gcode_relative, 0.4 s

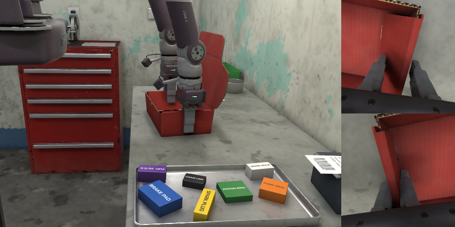R 478 -123 26, 1 0 -100, 6 100 0, 13. L 492 105 51, 0 -5 -100, 6 100 -5, 44. Base. Camera 163 -927 358, 29 90 -32, 95 -30 3

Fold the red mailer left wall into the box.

T1 G91 G1 X0.2 Y0.4 Z-0.2 A0.0 B0.0 C0.0 S6.2
T2 G91 G1 X0.2 Y1.8 Z-23.7 A2.0 B-0.4 C0.1 S43.6
